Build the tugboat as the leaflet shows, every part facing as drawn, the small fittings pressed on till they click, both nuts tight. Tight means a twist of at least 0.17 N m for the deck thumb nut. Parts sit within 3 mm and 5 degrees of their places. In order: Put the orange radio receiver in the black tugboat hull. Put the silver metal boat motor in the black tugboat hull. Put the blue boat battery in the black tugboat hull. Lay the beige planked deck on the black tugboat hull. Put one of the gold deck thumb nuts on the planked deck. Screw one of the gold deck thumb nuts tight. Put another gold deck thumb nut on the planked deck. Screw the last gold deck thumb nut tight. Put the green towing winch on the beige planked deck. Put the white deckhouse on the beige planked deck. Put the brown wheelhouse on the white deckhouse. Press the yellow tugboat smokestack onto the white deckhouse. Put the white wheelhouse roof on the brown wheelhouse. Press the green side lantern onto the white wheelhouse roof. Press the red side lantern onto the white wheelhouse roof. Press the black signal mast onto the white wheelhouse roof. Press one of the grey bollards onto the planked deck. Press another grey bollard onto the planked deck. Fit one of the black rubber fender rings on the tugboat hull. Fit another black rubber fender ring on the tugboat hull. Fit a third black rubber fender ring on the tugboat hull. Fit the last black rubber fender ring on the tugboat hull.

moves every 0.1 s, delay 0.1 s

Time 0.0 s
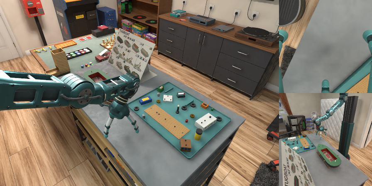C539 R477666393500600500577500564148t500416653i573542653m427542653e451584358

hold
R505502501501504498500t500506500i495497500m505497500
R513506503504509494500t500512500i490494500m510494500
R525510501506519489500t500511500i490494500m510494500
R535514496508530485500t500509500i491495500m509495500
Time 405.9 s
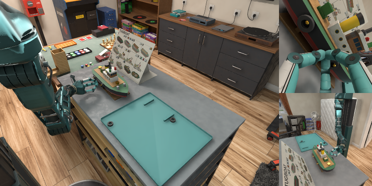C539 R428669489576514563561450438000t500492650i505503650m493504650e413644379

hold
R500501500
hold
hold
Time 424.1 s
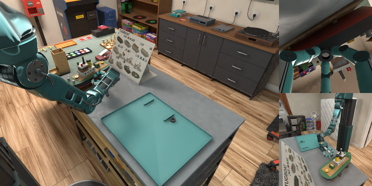C539 R428668498423531556449418475025t500480652i518510652m481511652e438633400

R497502502
R494503504
R491504506
R491504506
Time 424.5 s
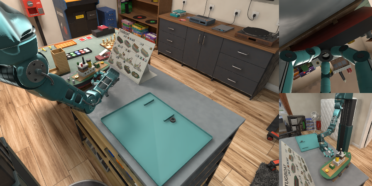C539 R427668498423531556449418475025t500480652i518510652m481511652e437633400

R493504505
R495504503
R497503502
Rt500509496i488493494m512493495
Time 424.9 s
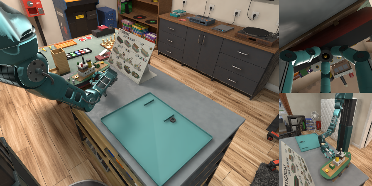C539 R424670500423531556449418475025t500480652i518510652m481511652e436632402

Rt500503499i496498499m504498499
Rt500499500i501500500m499500500
Rt500499500
Rt500498500i501501500m499501500
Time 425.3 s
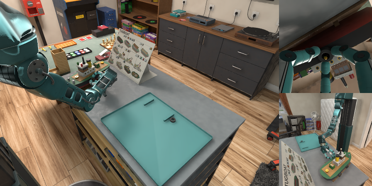C539 R424670501423531556449418475027t500479652i519511653m480512652e436632402

Rt500498500i502501500m498501500
Rt500495500i505503500m496502500
Rm496502500
Rm498501500
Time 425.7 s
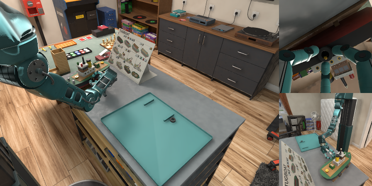C539 R424670501423531556449418475033t500476653i521512653m478513652e436632402

Rt500498500
R501500499
R505498497
R509495494
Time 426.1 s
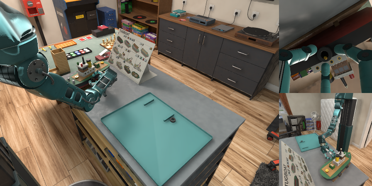C539 R424670501423531556449418475040t500472653i525514653m476514652e436632402

R511493492
R511493492
R507495495
hold
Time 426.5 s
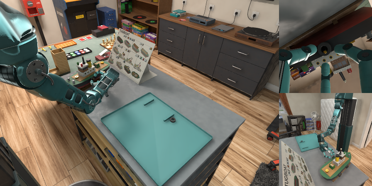C539 R428668498423531556449418476040t500472653i525514653m476514652e437633400

hold
hold
hold
hold
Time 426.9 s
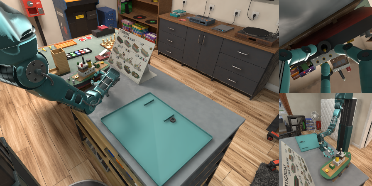C539 R428668497423531556449418475040t500472653i525514653m476514652e438633400

hold
hold
hold
hold
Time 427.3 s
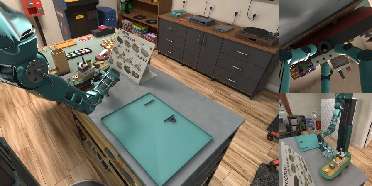C539 R428668497423531556449418475040t500472653i525514653m476514652e438633400

hold
hold
hold
hold
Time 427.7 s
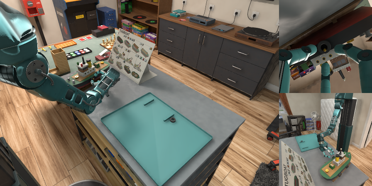C539 R428668497423531556449418475040t500472653i525514653m476514652e438633400

hold
R500499500
R500493500
R502485499500501499500
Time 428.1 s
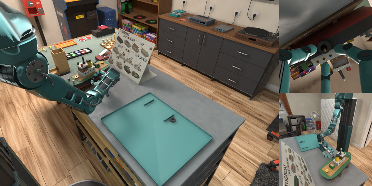C539 R428668497423531556449418475040t500472653i525514653m476514652e438633400

R512477492502504495500
R524474483503508490500
R537478473503511485500
R547484466502513483500
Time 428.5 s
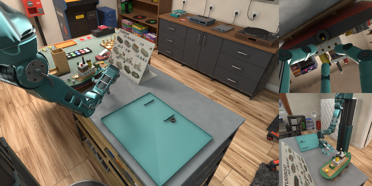C539 R435658493432537563439424478040t500472653i525514653m476514652e436637392

R552488464501514482500
R553488464498514481500
R552488465495513482500
R553488465493513483500
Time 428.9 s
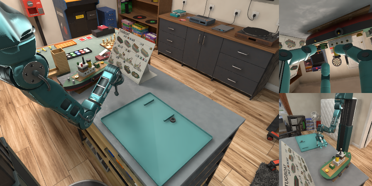C539 R454654480454550573420441490040t500472653i525514653m476514652e436641384

R553489465490514484500
R553488465488514485500
R553488466486514486500
R554488466485514488500
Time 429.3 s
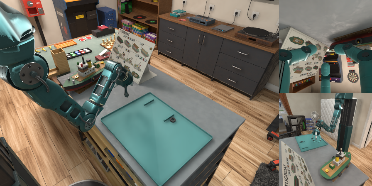C539 R477649465482567572409461514040t500472653i525514653m476514652e439641382

R554488466483514490500
R554488466482514492500
R554488466481514495500
R554488466480514498500
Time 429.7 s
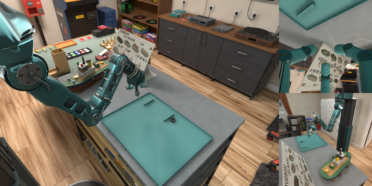C539 R499644450505583556410480539040t500472653i525514653m476514652e447636387

R555488467480514500500
R555489467480514502500
R555489467481514505500
R555488467482513507500
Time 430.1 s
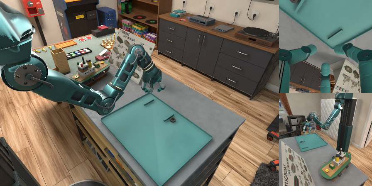C539 R522640435514595529420493559040t500472653i525514653m476514652e462626394

R553488468484513509500
R547490471487512509500
R534494479491509507500
R519499488494505504500
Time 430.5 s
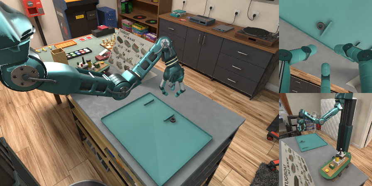C539 R543636421504600505433499574040t500472653i525514653m476514652e479607397

R507501496497502502500
R502500499499501500500
hold
hold
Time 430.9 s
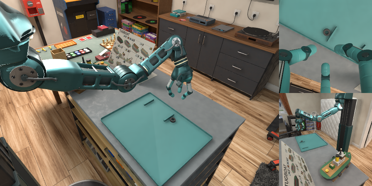C539 R548635417500600500437500577040t500472653i525514653m476514652e484599398

hold
hold
hold
hold
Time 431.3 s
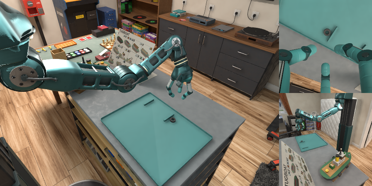C539 R548636417500600500437500577040t500472653i525514653m476514652e484599397

R500502500
R500507500e500507500
R500513500e500514500
R500519500e500520500
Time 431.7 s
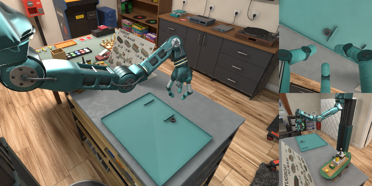C539 R548637417500600500437500577040t500472653i525514653m476514652e484600397

R500523501e500522500
R500529500e499525499
R500527500e499524499
R500523500e500522500
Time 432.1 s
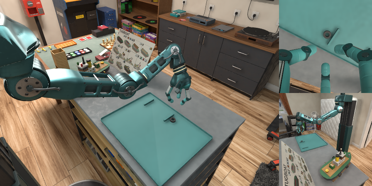C539 R548648417500600500437500577040t500472653i525514653m476514652e484612397

R500520500e500522500
R500522500e500523500
R500523500e500523500
R500522500e500522500
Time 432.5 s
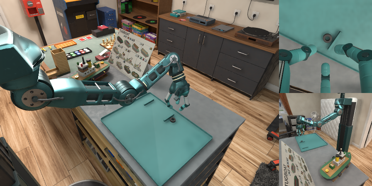C539 R548656417500600500437500577040t500472653i525514653m476514652e484619397

R500522500e500522500
R500522500e500523500
R500523500e500523500
R500522500e500523500
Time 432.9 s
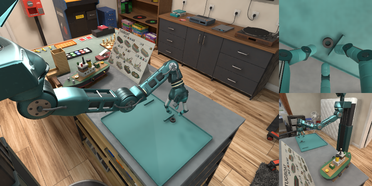C539 R548667417500600500437500577040t500472653i525514653m476514652e484631397

R500521500e500522500
R500516500e501520500
R500510500e501515501
Re500507500
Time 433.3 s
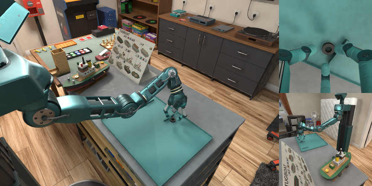C539 R548674417500600500437500577040t500472653i525514653m476514652e484638397

R500501500
hold
hold
hold
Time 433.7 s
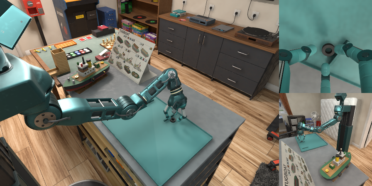C539 R548675417500600500437500577040t500472653i525514653m476514652e484639398

hold
hold
hold
hold
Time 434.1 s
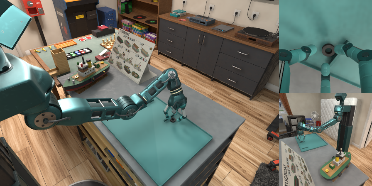C539 R548675417500600500437500577040t500472653i525514653m476514652e484639398

hold
hold
hold
hold
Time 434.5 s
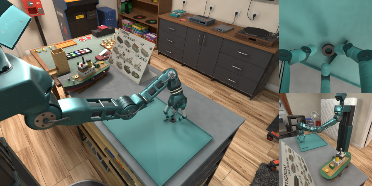C539 R548675417500600500437500577040t500472653i525514653m476514652e484639398

hold
hold
hold
hold
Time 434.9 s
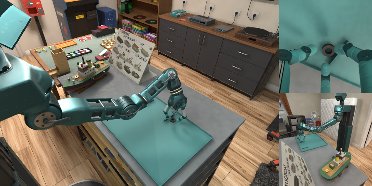C539 R548675417500600500437500577040t500472653i525514653m476514652e484639398

hold
hold
hold
hold
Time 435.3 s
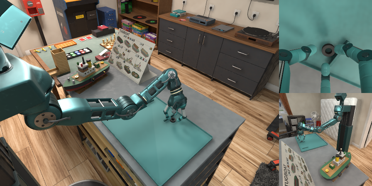C539 R548675417500600500437500577040t500472653i525514653m476514652e484639398

hold
hold
R499501500
R499506501
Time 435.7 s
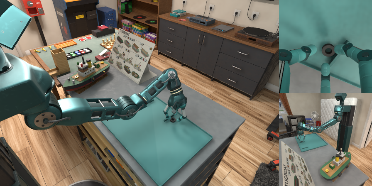C539 R548675417500600500437500577040t500472653i525514653m476514652e484639398

R499512502
R500515502
R500515501t500503500i497498500m502499500
R498509502t500505500i495497500m504498500
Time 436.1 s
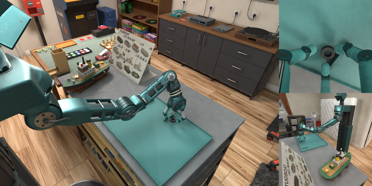C539 R548679418500600500437500577040t500472653i525514653m476514652e483641397

R496503504t500505500m504498500
Rt500505500i496497500m504498500
Rt500505500i495497500m504497500
Rt500505500i499500500m501500500
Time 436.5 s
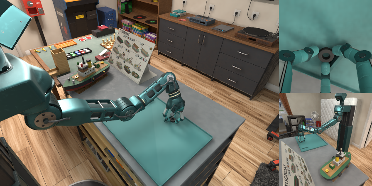C539 R547682419500600500437500577030t500477653i520512653m479512653e482642398

Rt500501499i498499499m502499499
R500501501t500505497i492495496m508495496
Rt500510495i486492493m514492493
Rt500513494i482490491m518490491
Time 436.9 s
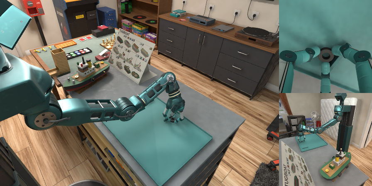C539 R547682419500600500437500577028t500479652i519511653m480512652e482642398

hold
hold
Rm516491492
hold
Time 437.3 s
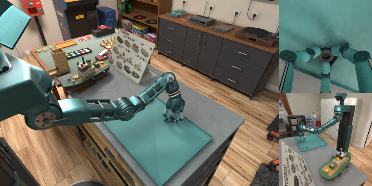C539 R547682419500600500437500577025t500480652i518511652m481511652e482642398

hold
hold
hold
hold
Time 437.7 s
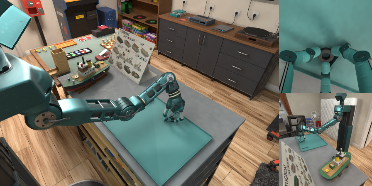C539 R547682419500600500437500577025t500480652i518511652m481511652e482642398

hold
hold
hold
hold
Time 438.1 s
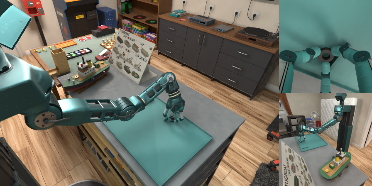C539 R547682419500600500437500577025t500480652i518511652m481511652e482642398

hold
hold
hold
hold
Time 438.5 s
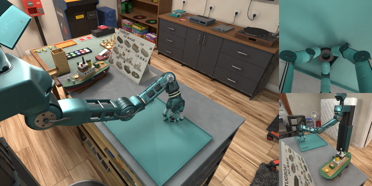C539 R547682419500600500437500577025t500480652i518511652m481511652e482642398

hold
R499492500
R499482500501499499500
R499465500505495496500
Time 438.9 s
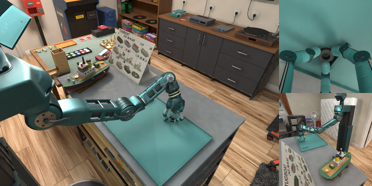C539 R547681419500600500437500577025t500480652i518511652m481511652e482642398

R496454502508491492500
R483457514513488490500
R468469528516487491500
R457484538516487493500
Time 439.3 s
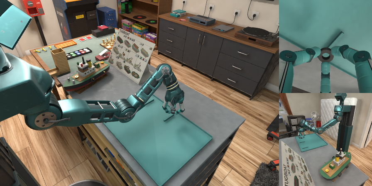C539 R544665421509599512429499570025t500480652i518511652m481511652e481645397

R453495543516487495500
R452500545516487497500
R453500544517487499500
R453500544517488502500
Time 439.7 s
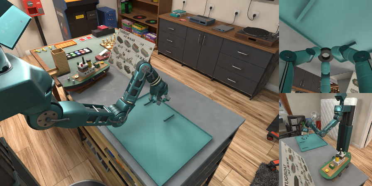C539 R526660439514592536416491554025t500480652i518511652m481511652e470655400

R453500544517488504500
R453500545516487506500
R454501545515487507500
R454500545515488509500
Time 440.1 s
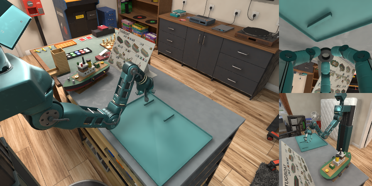C539 R506660459502581558409477535025t500480652i518511652m481511652e461661401

R454500544514488510500
R455500545513487512500
R455500546511487513500
R455500546510488514500
